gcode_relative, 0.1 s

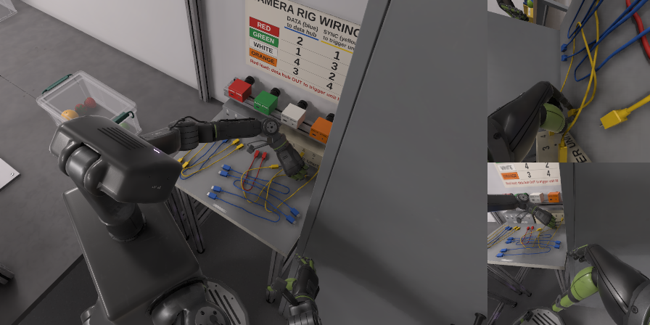R 312 -146 135, -14 61 -78, 98 22 -1, 96, tips 15 -12 123, 21 106 124, 4 106 125, -13 107 122, -28 104 102. L 606 144 16, 57 -23 -79, 37 93 0, 3, tips 15 -33 124, 16 -60 126, 7 -43 75, -10 -40 66, -22 -39 59. Base. Camera 61 -356 1085, 30 50 -81, 85 -53 -1

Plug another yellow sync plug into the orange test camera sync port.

T1 G91 G1 X-0.4 Y0.4 Z0.2
T2 G91 G1 X-4.5 Y4.5 Z2.2 A0.0 B0.0 C0.0 S0.0
T2 M100 (thumb) 0.6 -3.4 -1.4
T2 M100 (index) 0.8 3.5 -1.5
